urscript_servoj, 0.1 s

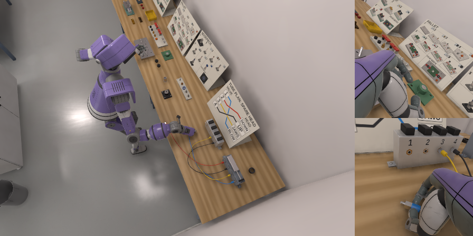R joints 10 29 16 102 27 -58 40, 453 -399 -4, 25 31 -91, 77 -64 -1, 2, tips 18 34 106, 19 57 108, 6 45 63, -10 43 55. L joints -39 38 26 139 -13 -31 133, 347 355 146, 80 -41 -44, -46 -89 -2, 16, tips 17 -25 106, 17 -69 108, 6 -43 74, -10 -40 66. Torso joints 499. Base. Camera 85 -970 1514, 18 41 -89, 93 -37 2
servoj([0.1662, 0.4982, 0.2781, 1.7761, 0.4762, -1.0193, 0.7045]) # right
rq_move(250) # right
set_thumb([0.018, 0.034, 0.106]) # right
set_index([0.019, 0.057, 0.108]) # right
set_middle([0.006, 0.045, 0.063]) # right
set_ring([-0.010, 0.043, 0.055]) # right
servoj([-0.6828, 0.6557, 0.4455, 2.4226, -0.2318, -0.5344, 2.3297]) # left
rq_move(212) # left
set_thumb([0.017, -0.025, 0.106]) # left
set_index([0.017, -0.069, 0.108]) # left
set_middle([0.006, -0.043, 0.074]) # left
set_ring([-0.010, -0.040, 0.066]) # left
set_torso([0.499])
set_base([0.000, 0.000, 0.0000])

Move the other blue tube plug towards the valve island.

servoj([0.1657, 0.4981, 0.2784, 1.7772, 0.4760, -1.0202, 0.7052]) # right
rq_move(255) # right
set_thumb([0.018, 0.036, 0.105]) # right
set_index([0.019, 0.054, 0.107]) # right
set_ring([-0.010, 0.042, 0.056]) # right
set_index([0.018, -0.069, 0.108]) # left
set_middle([0.006, -0.044, 0.074]) # left
set_base([0.000, 0.000, 0.0004])
